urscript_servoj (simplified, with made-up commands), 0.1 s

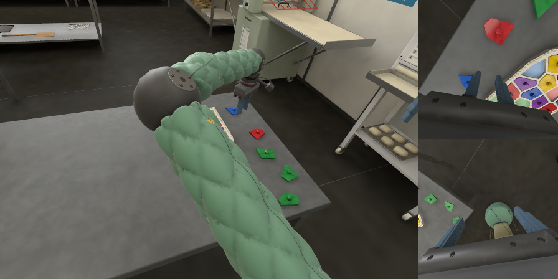R joints 101 19 -65 101 -73 115 -91, 638 69 307, 0 0 -100, 0 -100 0, 110. L joints -47 127 36 84 116 -77 -99, 831 558 82, 0 0 -100, -91 42 0, 32. Torso joints 533. Base. Camera 58 520 615, 70 15 -69, 28 -96 8
right: servoj([1.7656, 0.3231, -1.1356, 1.7645, -1.2762, 2.0090, -1.5946])
right: rq_move(0)
left: servoj([-0.8153, 2.2185, 0.6293, 1.4730, 2.0324, -1.3387, -1.7208])
left: rq_move(181)
set_torso([0.533])
set_base([0.000, 0.000, 0.0000])

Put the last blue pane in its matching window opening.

left: servoj([-0.8601, 2.2583, 0.6292, 1.3782, 2.0610, -1.3283, -1.6488])
set_base([0.000, 0.000, 0.0004])
